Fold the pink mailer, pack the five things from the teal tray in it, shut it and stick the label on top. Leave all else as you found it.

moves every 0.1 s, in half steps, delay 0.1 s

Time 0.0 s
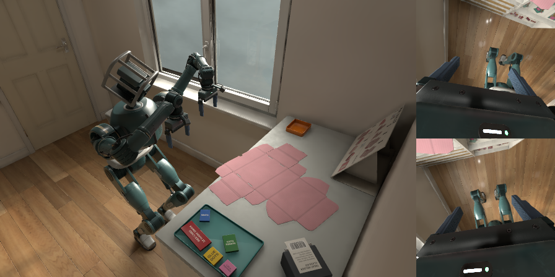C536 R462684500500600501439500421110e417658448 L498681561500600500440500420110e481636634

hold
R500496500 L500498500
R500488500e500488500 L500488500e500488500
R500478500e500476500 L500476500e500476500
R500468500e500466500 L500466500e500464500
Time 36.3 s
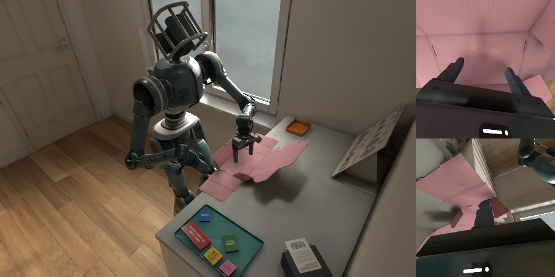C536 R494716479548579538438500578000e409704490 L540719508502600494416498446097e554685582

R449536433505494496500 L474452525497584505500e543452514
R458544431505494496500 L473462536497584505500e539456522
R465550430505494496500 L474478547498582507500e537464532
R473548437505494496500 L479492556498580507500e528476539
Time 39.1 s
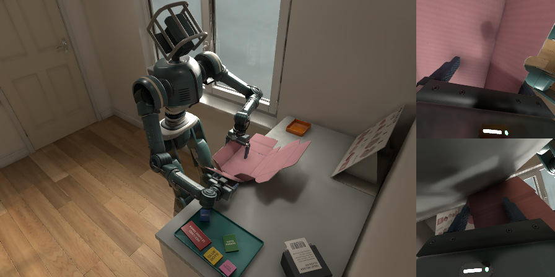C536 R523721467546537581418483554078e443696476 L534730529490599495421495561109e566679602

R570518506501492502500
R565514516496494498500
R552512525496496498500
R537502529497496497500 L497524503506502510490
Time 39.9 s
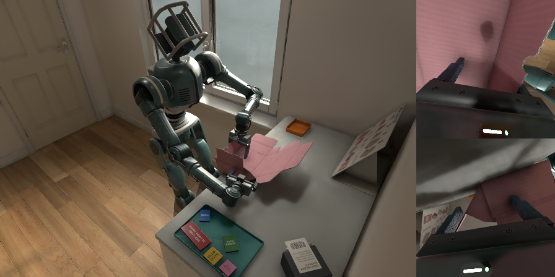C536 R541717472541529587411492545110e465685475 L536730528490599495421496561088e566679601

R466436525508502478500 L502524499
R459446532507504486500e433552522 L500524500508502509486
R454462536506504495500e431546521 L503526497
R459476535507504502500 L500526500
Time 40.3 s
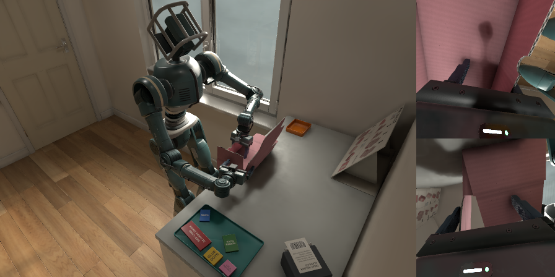C536 R533703478546520587411502546110e453695479 L538730526490599495422495562067e566678600

R478488526505512503500 L500526500
R497494515504520505500
R510500512503528503500
R516504513500532500500
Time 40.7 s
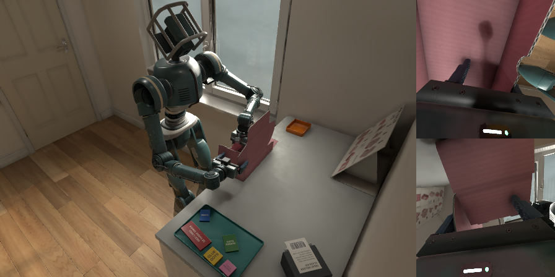C536 R529700484554519582417498556110e443702485 L538730526490599495422495562066e566678600

R516514513499530498500
R515522511497524500500
R515530508498518501500
R514532504500512500500
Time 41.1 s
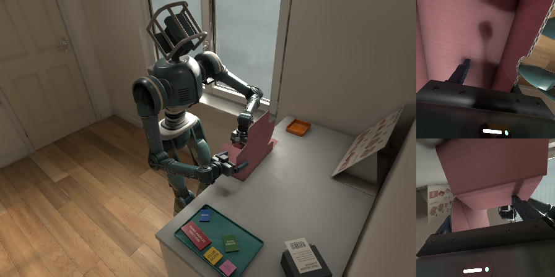C536 R531703486569520569430500571110e436708492 L538730526490599495422495562066e566678600

R510530499499508498500
R504530499496506498500
hold
hold
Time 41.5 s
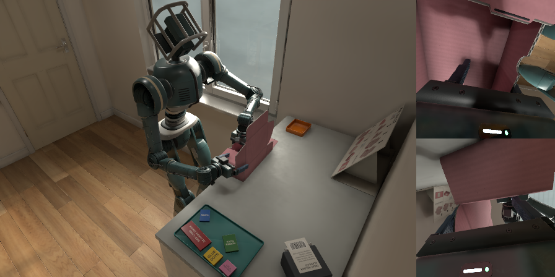C536 R532707487574520565434501575110e434709496 L538730526490599495422495562066e566678600

R503512497
hold
L500522500506500510508
L498504504
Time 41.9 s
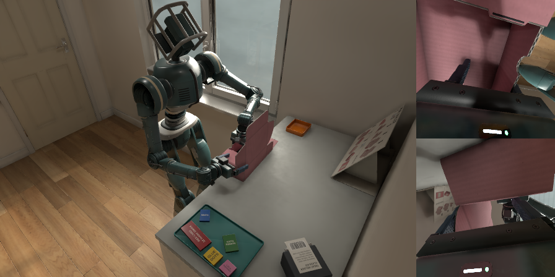C536 R532707487574520565434501575110e434709497 L538730526490599495422495562066e566678600

L497482505
L498448504
L497418503
L502424493501498502500
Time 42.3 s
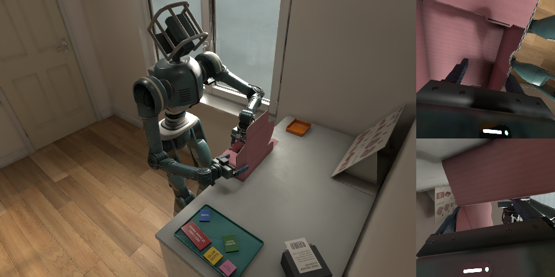C536 R533708486574520565434501575110e434710497 L537723527486599498422490562074e567677599

L504444483503492500500
L505458478504472499505
L505460472504452499500
L501464467505444496500
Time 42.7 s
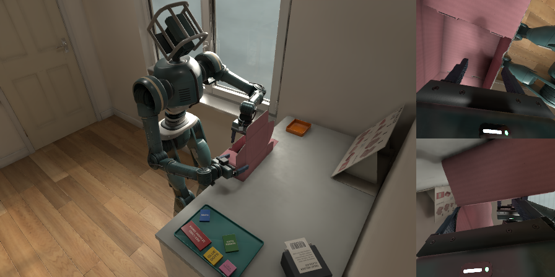C536 R532708486574520565434501575110e433710497 L538711523487599498414490550079e569672595

L499470462505442496497e495486460
L497478459506440498500e493484457
L494482455506440498500e496472454
L491488452505442496500e491476452
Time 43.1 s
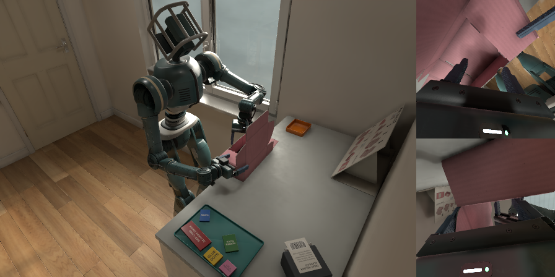C536 R532708486574520565434501575110e433710497 L538705515491599496401491509076e567669587

L491494452505442496500e483488452
L490498454505440496500
L489500452505440496500
L489504452505440496500
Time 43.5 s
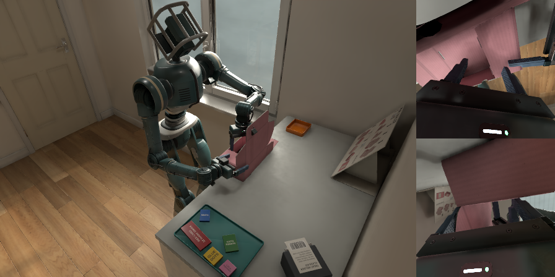C536 R533708486574520565434501575110e433709497 L535703504496600497408495460076e563666574

L488506455505442496500
L487508456503442497500
L487512456503446497500
L484520459503464497500
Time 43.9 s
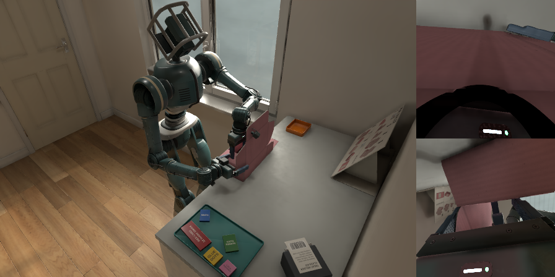C536 R533708486574520565434501575110e433709497 L533705495499600499430499429076e557666566

L483526464502484499500
L491534479
R499506498 L496542493500498500494
R494498492 L499548498
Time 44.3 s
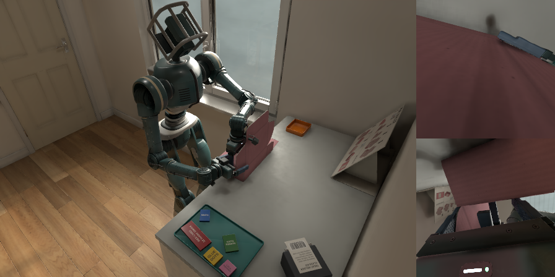C536 R532708486574520565434501575110e433709497 L530711489500600501439501421076e551667560

R486490480 L499546498
R469484450 L499530498
R451484426 L502516499497502500490
R441488414 L500518497493502495500
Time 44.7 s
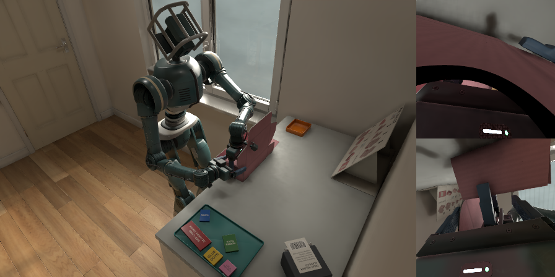C536 R528705479574521564434502575110e432708494 L530718489500600501439501421066e549671560

R442492421499496498460 L501530494490500488483
R457494452484482490460 L502534490486500480500e502510509
R475496482469468479460 L503530487482500476490
R486498499461462472460 L501522486479500475490
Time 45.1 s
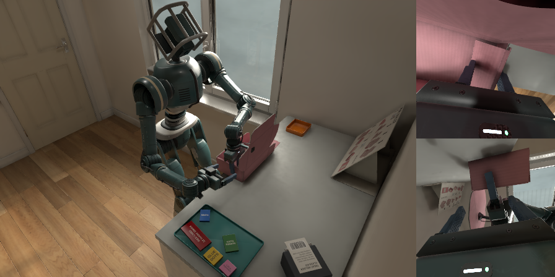C536 R517703466569522569428511569093e428704485 L530723487511599492439501421042e549673562

R487498500460460474460 L497514484481500477490
R486498499460460474460e507466455 L497508484483500480490
R485498497460460474460e492456444 L494504484486500483476
R485500497460460474460e488452445 L496502493491500489500
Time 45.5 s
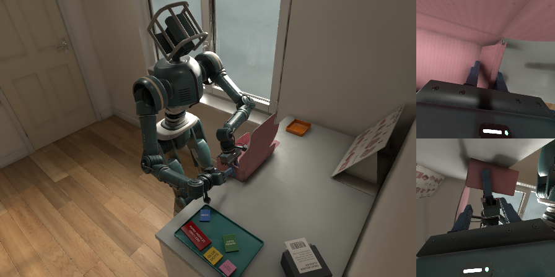C536 R514703466553532579418543538057e432698476 L530726484527594480439501421024e549674562

R485500497460460474460e491454452
R485500494463460474460e496460461
R486500493463460474466e499462467 L503506500
R486500493461460472500e497464471 L503518500
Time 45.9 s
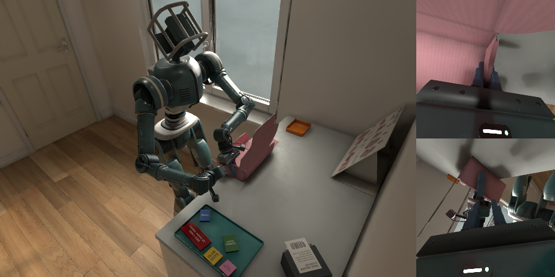C536 R511703465537547580423564498021e430689466 L529725483530593477439500421009e548674562

R488500492458460472500e493464472 L503530500
R489500491460462474500e491466474 L504542502
R488500489461462472500 L504546502
R488500489461460472500 L503538503
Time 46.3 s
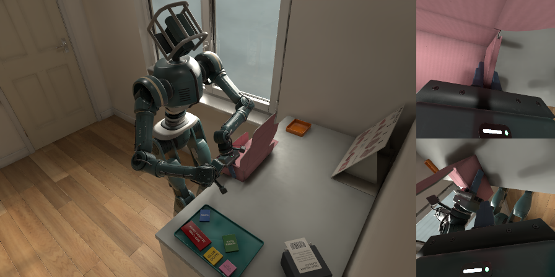C536 R508702464526564572444571457000e429681460 L529729483530593477439500421010e547676562

R490500488460460474500
R494500487461460475500 L503530503500498500497
R493500488461460475500 L504530502
R493498488461460472500
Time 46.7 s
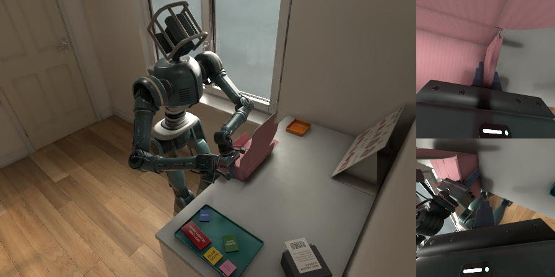C536 R506702462521579557475561425000e427678458 L529729483529593478439500421009e547676562

R493498485461462472500
R494498484461460472500
R495498488464464475500
R498498491477478485500
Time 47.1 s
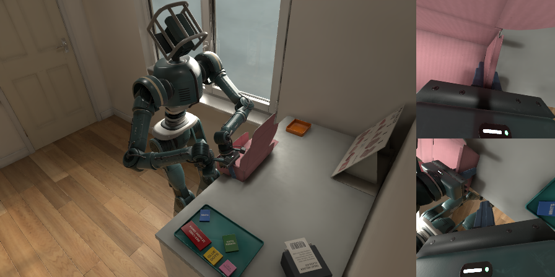C536 R504701460524589538510537408000e422676457 L529729483529593477439500421009e547676562

hold
hold
hold
hold
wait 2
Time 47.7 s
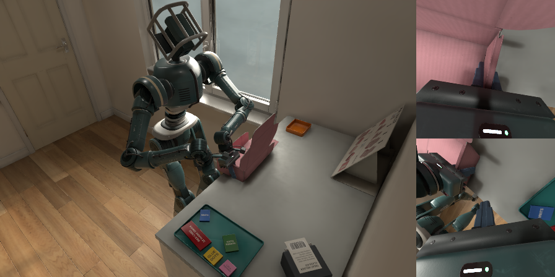C536 R504701459526591533517530406000e420675456 L529729483529593477439500421009e547676562

R502502496
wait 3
L503528500497500500519
L503526500496500501500
L502526499493500504500
L500524497490498503500
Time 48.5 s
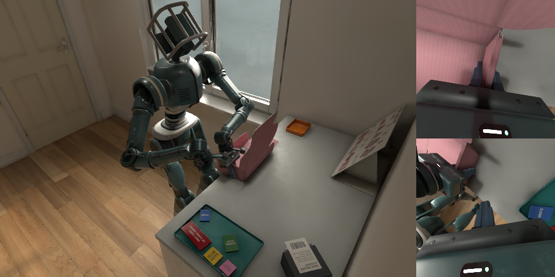C536 R504701459526591533517530406000e420675456 L529730483528593477439499421020e547676563

L502522496490498503500
L502522496490500503500
L503522497493500501500
L506518501497500497500
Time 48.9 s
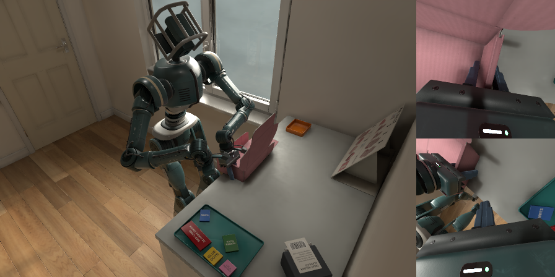C536 R504701459526591533517530406000e420675456 L528730482523593471439491421028e548678565

L509498505507500489500
L512472511513500484500
L503434510508500488500e507464481
R500500500 L490408513e516458484
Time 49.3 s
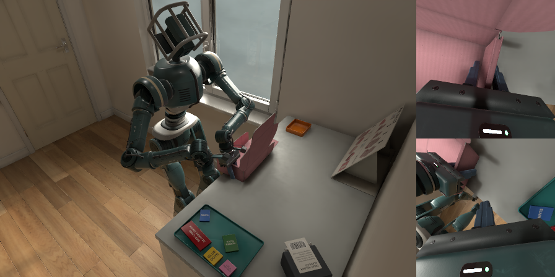C536 R504701459526591534517530406000e420675456 L530725483529593477439499421028e549674562

L484414521
L484430531
L492444543
L504454554501496502472
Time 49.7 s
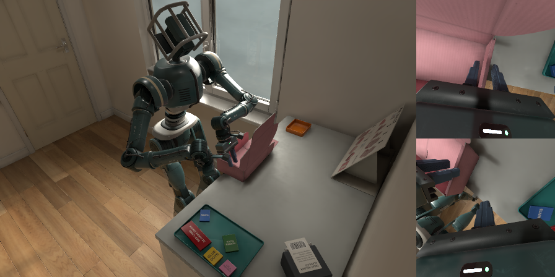C536 R504701459526591534517530406000e420675456 L527710488530593477439500421028e552669562

L517470561497482513500
L528484565491466523500e544506562
L535496564487454532500e548506577
R501500502 L537500563487450534500e539518584
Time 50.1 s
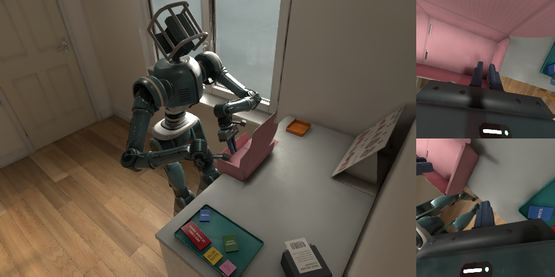C536 R504701459526591534517530406000e420675456 L530703500525594477449492414009e559670571

R509502511498508504500 L536502561487450537500
R515502521495518509500 L536502561487448537500
R520502527493522511500 L537502563485448536500
R522502526492522509500 L538500562485448536500
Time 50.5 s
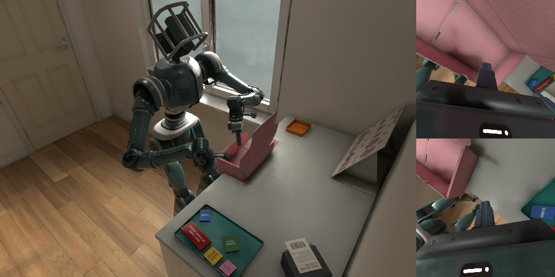C536 R506701462524592530508529404000e423676457 L538702515507596472495472404000e566677596

R521502525493522511500 L537498560485448536500
R519502526493522511500 L539500559485448536500
R519500526493522511500 L539500559485450536500
R519502526493522511500 L542502556485450536500
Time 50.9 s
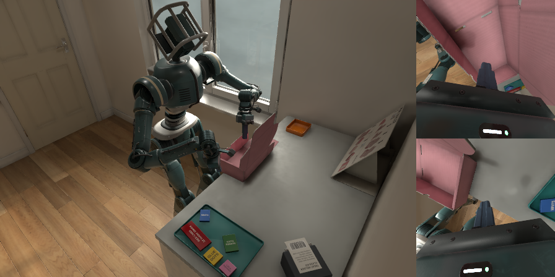C536 R510702466522595522492525403000e428677457 L545702527497593463533466412000e566681613

R519502526493522511500e533492499 L546504552485448536500
R521502525493520511500e530482493 L553510547485448536500e468498599
R519502526493520511500e532478492 L560514541485448536500
R519504526493522511500e533480493 L563520531485450536500
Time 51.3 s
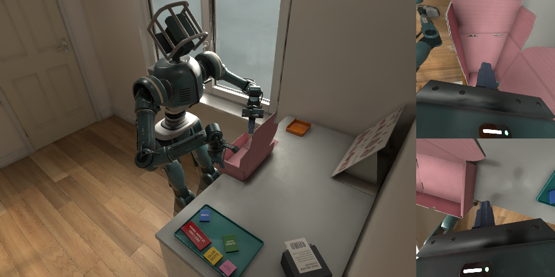C536 R515702473516598514473518405000e437674456 L556703539489585448575473440000e559680641

R519506526495522509500e535480495 L566524523485448536500
R519508526495522509500e539480496 L568528519485448536500
R519508526493522511500e540480498 L570528515487454532500
R519508523493520511500e540480501 L571528511488462526500
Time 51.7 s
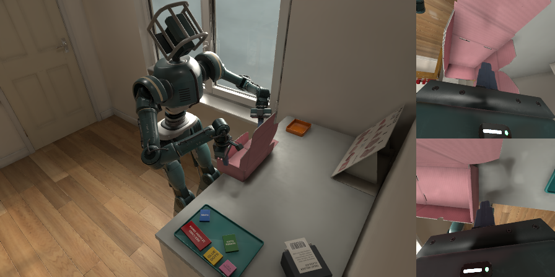C536 R518703478511599508459512410000e443671456 L568708543489577437595489470000e554680649

R518510524493520511500e542488507 L571528501492476515500
R518512524495522509500e542490509 L568528488
R515514521494520508500e535490507 L561526470
R513514515495514507500e525490505 L556522458502500499500
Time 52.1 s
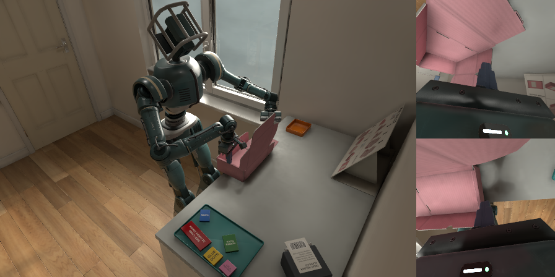C536 R522706483503600502444504417000e452668457 L583714544492572431599500489000e553683647

R508520509498508504500 L545516457
R503528503 L534514456
R500534500 L509530445
R499530498 L490544438
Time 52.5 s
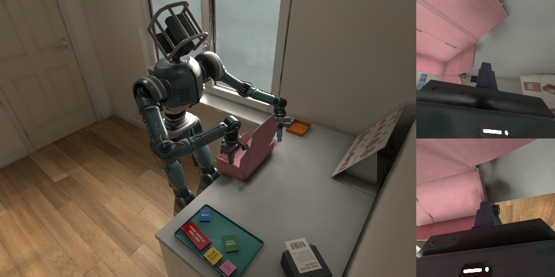C536 R524710485500600500438500422000e455668458 L593718535492572431599500489000e557686635

R499528498 L488534458
R499528498 L497514484
hold
L502502499
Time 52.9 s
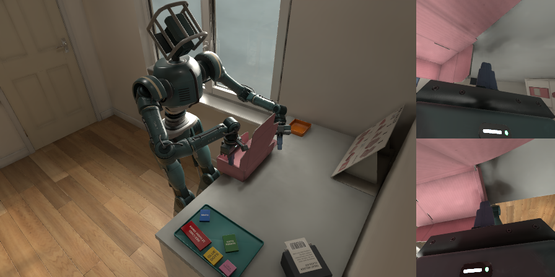C536 R524711485501600500438501422000e455668458 L591724526492572431599500489000e556690627

hold
hold
L503502497
L505504496
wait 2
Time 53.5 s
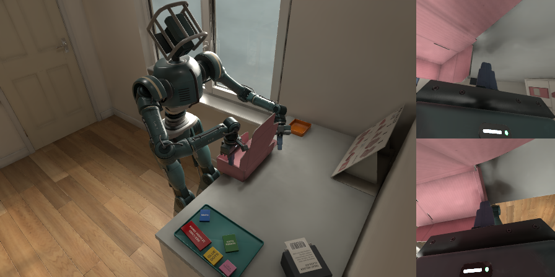C536 R524711485501600500438501422000e455669458 L592724526493572431599500489000e556690627

hold
L472496523498500501500
L441490544496500501500
L424488540496500501500
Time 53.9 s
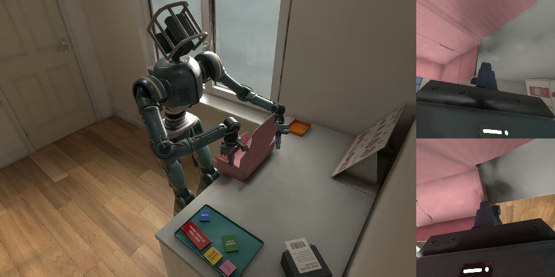C536 R524711485501600500438501422000e455669458 L587723529492571430599500489000e555690629

L425490516494500502500
L431492495494500502500
L443492482493500501500
L449494467493502501500
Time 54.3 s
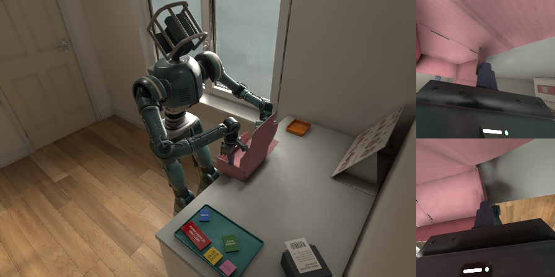C536 R524711485501600500438500422000e455669458 L572721533493568427599499490000e549691641

L455496459494502502500
L467498452494500502500
L479502447494500502500
L493504448493500501500
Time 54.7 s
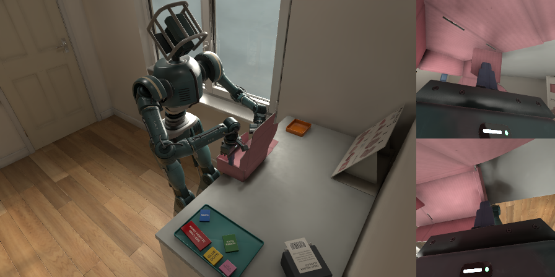C536 R524711485501600500438500422000e455669458 L564720524492564424599500490000e546695637

L500506453
L504504471497500500500
L501502494
L488500536e497486544
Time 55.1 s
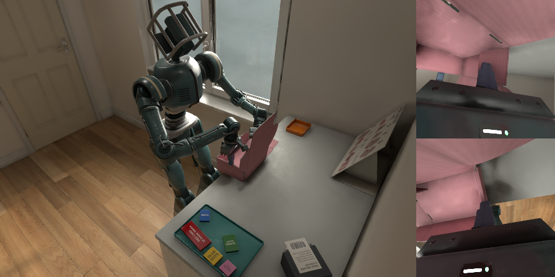C536 R524711485501600500438501422000e455669458 L563720517492562422599499490000e545698630

L479498572501502502500
L489498593503506500500
L506498594504512499500
L519500594509516498500
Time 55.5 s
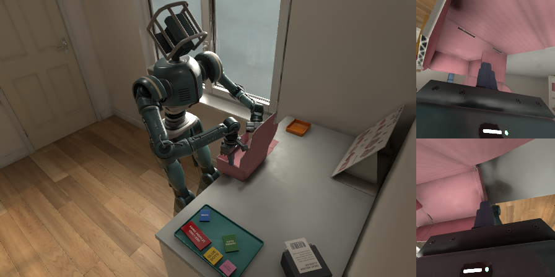C536 R524711485501600500438501422000e455669458 L560719532490563423599499487000e544693643

L526500593509516498500
L527498592509516498500
L525498589509516498500
L499502587509516498500
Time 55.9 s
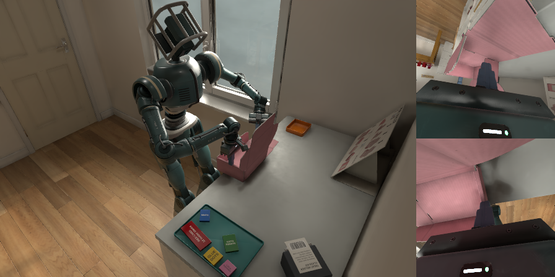C536 R524711485501600500438501422000e455669458 L565718552482567428597499475000e546679659

L467506579509516498500
L437508553509516498500
L423512520509516498500
L425516482507516499500
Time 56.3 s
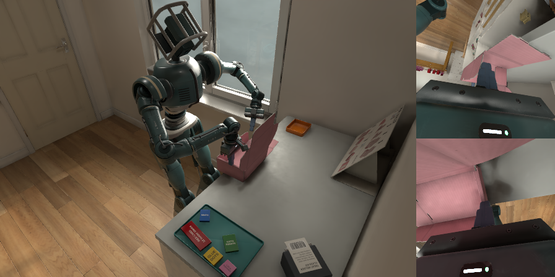C536 R524711485501600500438501422000e455668458 L556719566475572435593499463000e544664670

L441516451507514499500
L490506438506512501500
L540496438503510500500
L553494442500510500500
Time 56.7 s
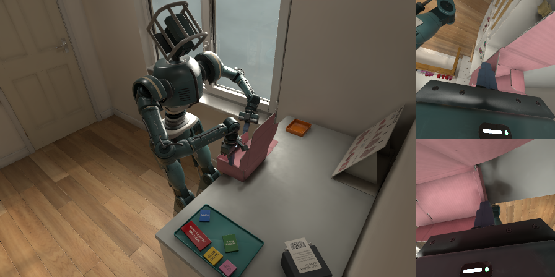C536 R524711485501600500438501422000e455669458 L548721557470574440589500455000e546673664

L539494444500510500500
L520494439500510500500
L506496435500510500500
L491498442500508500500
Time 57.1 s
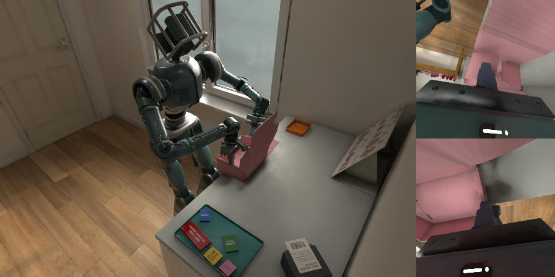C536 R524711485501600500438501422000e455669458 L555720545465574443585500448000e551683649

L480500449500508500500
L470502458500508500500
L463502465500510500500
L455504475500510500500
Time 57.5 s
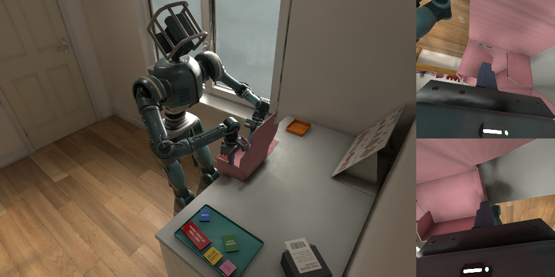C536 R524711485501600500438501422000e455669458 L549720535461575446581500442000e553689636

L452506483498508501500
L467504491
L490502498501502502500
L528496508
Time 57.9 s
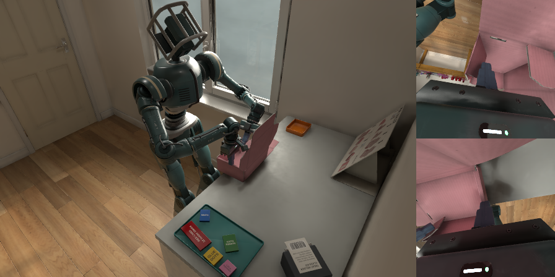C536 R524711485501600500438501422000e455669458 L542720533459574447579499439000e552691635

L560492522499502498500
L570492538491516486500
L563494547483532470500
L556496552479538463500
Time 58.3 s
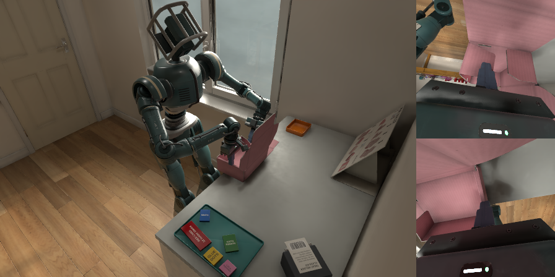C536 R524711485501600500438501422000e455669458 L553718539460575447573492432000e554687638

L552498553478540461500
L552500559478542461500
L546502561478540461500
L540504563478540461500
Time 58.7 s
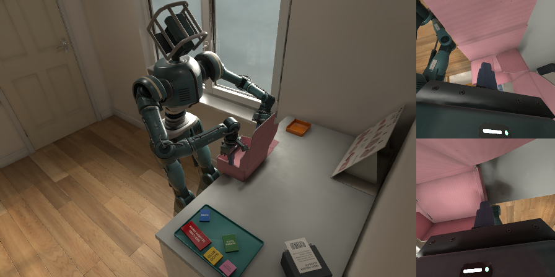C536 R524711485501600500438501422000e455669458 L563717551465576446544462418000e554680648

L535506564478542461500
L531512565478542461500
L530520567478542461500
L531528562478542461500
